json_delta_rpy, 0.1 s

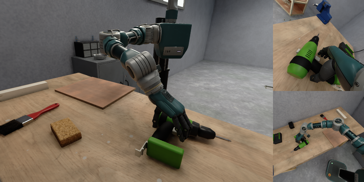R 679 -191 38, 1 -1 -100, 57 82 0, 80, tips 15 0 125, 21 95 126, 4 95 125, -12 95 122, -28 95 107. Camera 1048 -353 337, -91 13 -40, 13 99 3

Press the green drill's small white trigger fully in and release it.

{"arm": {"grip": 0.69, "thumb": {"thumb_x": -1.0, "thumb_y": -17.4, "thumb_z": -0.3}, "index": {"index_x": 0.0, "index_y": 8.8, "index_z": -1.1}, "middle": {"middle_x": 0.0, "middle_y": 4.9, "middle_z": 0.0}}}
